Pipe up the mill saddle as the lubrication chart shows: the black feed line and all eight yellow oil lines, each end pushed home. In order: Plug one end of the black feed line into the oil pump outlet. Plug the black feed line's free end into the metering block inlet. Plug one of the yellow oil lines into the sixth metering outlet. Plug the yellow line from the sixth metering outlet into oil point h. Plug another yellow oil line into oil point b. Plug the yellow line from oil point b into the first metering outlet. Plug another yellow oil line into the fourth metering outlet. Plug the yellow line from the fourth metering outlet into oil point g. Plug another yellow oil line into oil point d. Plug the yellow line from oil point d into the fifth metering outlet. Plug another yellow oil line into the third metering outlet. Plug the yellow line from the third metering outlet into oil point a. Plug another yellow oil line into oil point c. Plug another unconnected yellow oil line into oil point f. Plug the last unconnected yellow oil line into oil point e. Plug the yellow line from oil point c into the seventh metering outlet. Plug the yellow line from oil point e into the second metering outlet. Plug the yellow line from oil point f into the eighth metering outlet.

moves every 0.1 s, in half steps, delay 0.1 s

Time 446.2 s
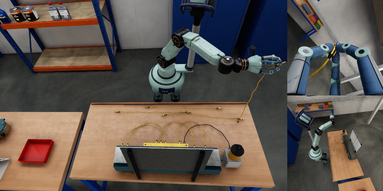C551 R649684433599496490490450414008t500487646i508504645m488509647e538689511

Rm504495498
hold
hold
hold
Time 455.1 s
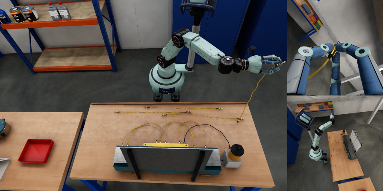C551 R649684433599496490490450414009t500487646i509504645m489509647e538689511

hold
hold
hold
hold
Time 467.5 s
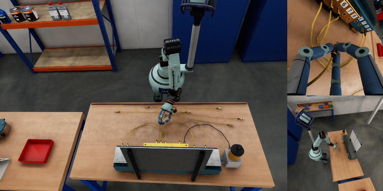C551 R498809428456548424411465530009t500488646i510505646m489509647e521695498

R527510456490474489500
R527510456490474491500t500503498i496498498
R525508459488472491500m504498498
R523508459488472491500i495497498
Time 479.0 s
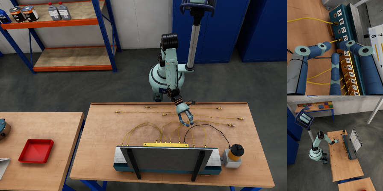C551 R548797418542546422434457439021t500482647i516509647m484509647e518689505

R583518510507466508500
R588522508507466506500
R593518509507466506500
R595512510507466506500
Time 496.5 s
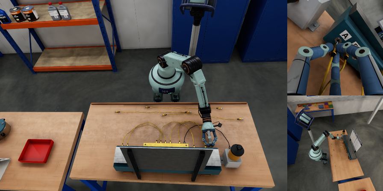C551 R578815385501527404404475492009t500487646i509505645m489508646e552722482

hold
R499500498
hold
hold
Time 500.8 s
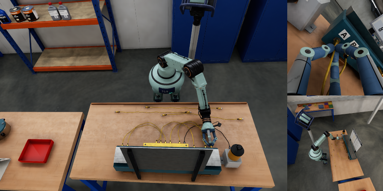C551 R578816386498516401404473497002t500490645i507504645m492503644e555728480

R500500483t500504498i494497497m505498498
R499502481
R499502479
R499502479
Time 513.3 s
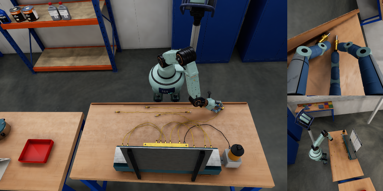C551 R613823467582556511539459418018t500479648i513508646m487508646e543708488

R500478489
hold
R500500500t500501500
hold
hold
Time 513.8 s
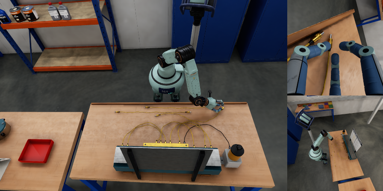C551 R613819465582556511539459418021t500481647i516509646m484509646e541705490

R504502499498492501500
R508502499499484503500
R510502498499476503500
R513504500497470503500
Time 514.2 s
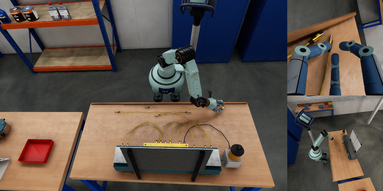C551 R614819465580557517546459421021t500482647i516509646m484509646e542706490

R514504497498466505500
R515502499498466505500
R513502500498466505500
R512504498498466505500
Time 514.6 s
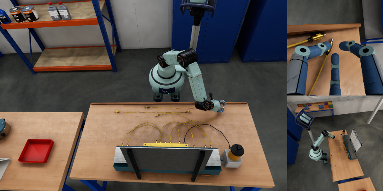C551 R616820465572560535565459436021t500482647i516509646m484509646e545711487

R511504496498466505500
R512504498498466505500
R513506500498470505500
R511510500499476503500
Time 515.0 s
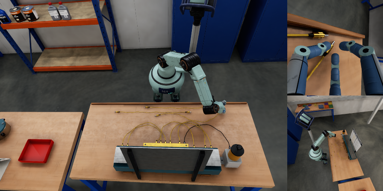C551 R618821465558563551581461456021t500482647i516509646m484509646e549717484

R506514500498486501500
R504514501
R503508501500500500500
hold
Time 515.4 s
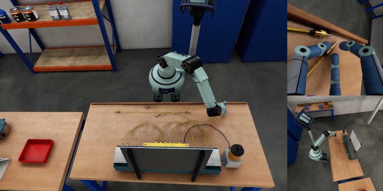C551 R620824465553565555585462464021t500482647i516509646m484509646e553722482

hold
hold
R500508500500502500500
R500516500500504500500
R500516500
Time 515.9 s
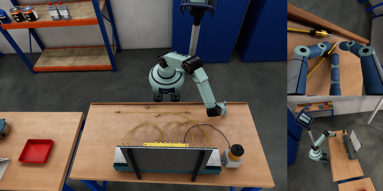C551 R620825466553564555585462463021t500482647i516509646m484509646e553722482

R500510500
R502508499t500498501
Rt500502501i496498500m503497501
Rt500502501m502497501
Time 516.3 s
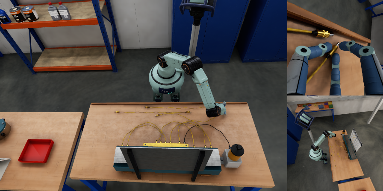C551 R619826466554564555584462462018t500485645i516509646m485510646e553723482

Ri496498500m503497500
Rt500499500i498498498m501497498
Rt500501499i497498497m503496497
R502504499
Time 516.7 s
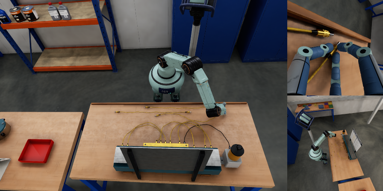C551 R620826466554564555584462462011t500487645i511506645m488509646e553723482

Rt500502500i497498499m504496498
hold
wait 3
R504502499500504500500
R508502499500510500500
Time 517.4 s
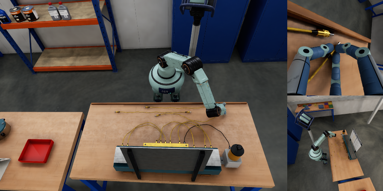C551 R619826466554564555584462462008t500488645i508504644m488509646e553723481

R513502500498518501500
R518500502498526501500
R522500503499528498500
R522500503499528498500
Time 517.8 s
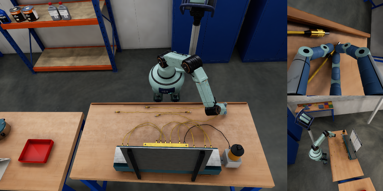C551 R622826465560565547579462452008t500488645i508504644m488509646e553720483

R522502501500528500500i501501501m502496499
R521502499500528500500
R521502499500528500500
R521502499500530500500
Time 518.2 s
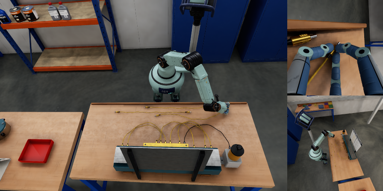C551 R627826465569564534567462436008t500488645i508505644m488509646e553717486

R523500500500530500500i500500499m503495498
R522500501500526500500t500502499i499499499
R518502502500522500500i499500500
R511502502498516501500t500501500i500500501m502496499
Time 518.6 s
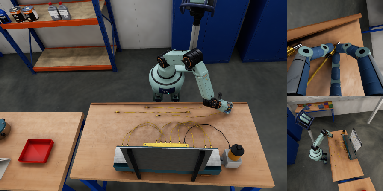C551 R632826464574564518552462423008t500488645i508505644m488509646e554713489

R509502501t500502499m503495498
R504502501500502500500i499499500
Ri499499499m504495498
hold
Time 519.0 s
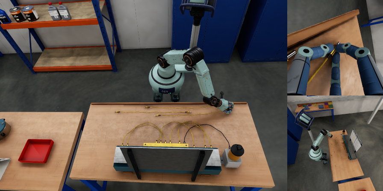C551 R634826465575565512546462420008t500488645i508504645m488509646e555712491

hold
R500496500
R500490500499500498500
R503484508501502497500i501501500m502495498
R502482518501504496500i502501501
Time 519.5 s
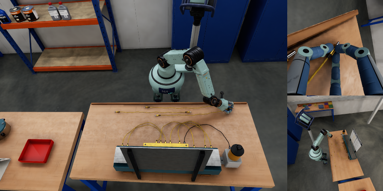C551 R634825465576564512546462420007t500487645i507504644m489509646e555712491

R502486540501510491500t500501500i501501501m502498499
R502488559502514487500
R502492557502514489500t500496502i503502502m497503502
R502496540501510491500t500497502m498502502
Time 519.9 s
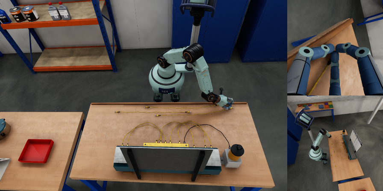C551 R634822473580559507538460417004t500489645i508505645m491505645e555707495

R503504520500506494500
R502510506
R501512502
R500510500
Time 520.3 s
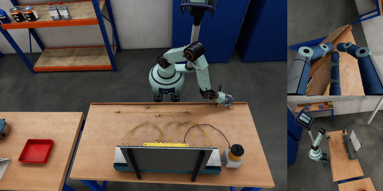C551 R635822478583556503531458415010t500486647i511506646m489507647e556707497

R499510498
R500510500m496498501
R502508499
R502508499m494498502
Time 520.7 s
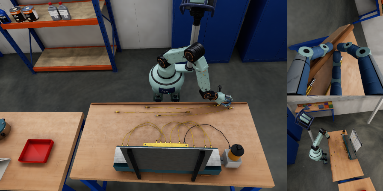C551 R634824478583555503531458415009t500486647i511507646m493509645e557708496

Rt500501499m493497502
Rt500502499m491497503
R502502499t500497499i505503500m486500503
R503494501t500496499m484500503
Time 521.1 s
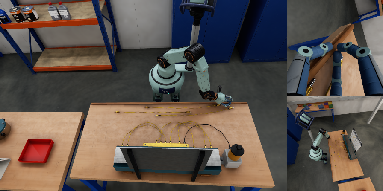C551 R634824478583555503531458415010t500485647i511507646m494509645e557709496

R501484497501498502500t500496499m482500504
R498482471501490508500t500498500
R498484441498482513500m499501500
R496496431498480513500m506501499
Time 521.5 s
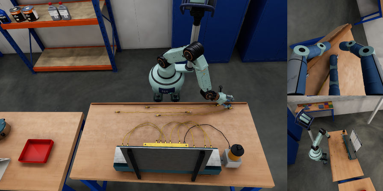C551 R634821474581559507537459416025t500481646i516509646m477509648e555707496

R497506439498482511500
R498514465499490509500
R498516490m502500499
R498510501
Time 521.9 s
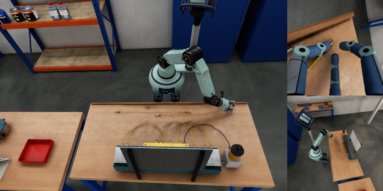C551 R634823464575565515548462421022t500481646i516509646m483510647e554710492

hold
hold
hold
R502510506499500498500
R502518510501502496500
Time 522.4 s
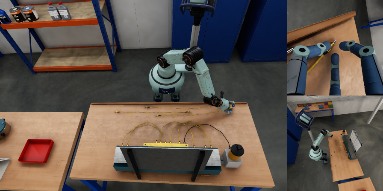C551 R633824464575565515548462421022t500481646i516509646m484510646e554711491

R500516506
R499510503
Ri499499500m500499500
R499506498t500501500i495497498m504496498
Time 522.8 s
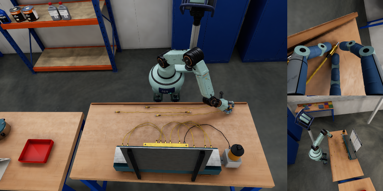C551 R634826465577563514547461421020t500483645i516509646m485510646e555713490

Rt500501500m504496498
hold
Ri498498499m502498499
Rt500500501
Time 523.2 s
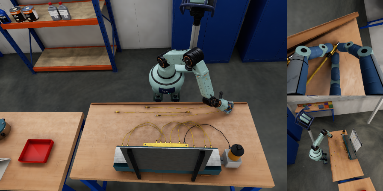C551 R633826465576563514547461420012t500486644i512507645m487508645e555713490

hold
Rm502498499
Ri499500500m503497499
Rt500501500
